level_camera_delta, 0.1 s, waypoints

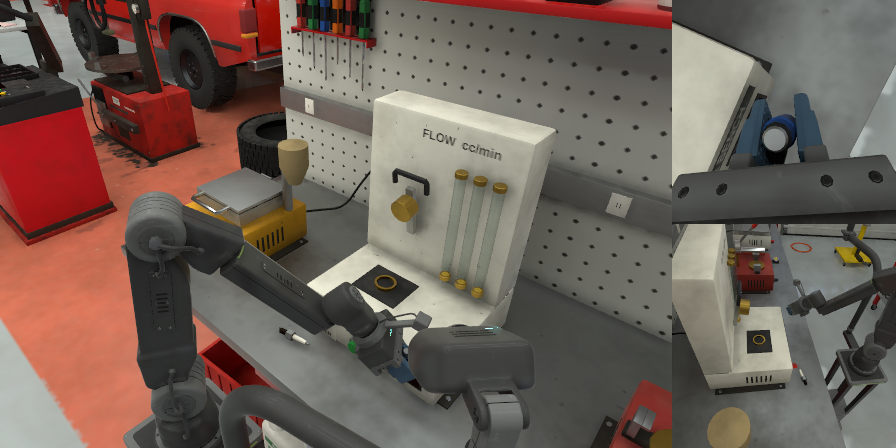R 130 682 571, 63 76 -11, -17 0 -99, 21. Camera 815, 0 54 84, 100 0 0

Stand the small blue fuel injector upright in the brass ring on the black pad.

R488470538500488500479
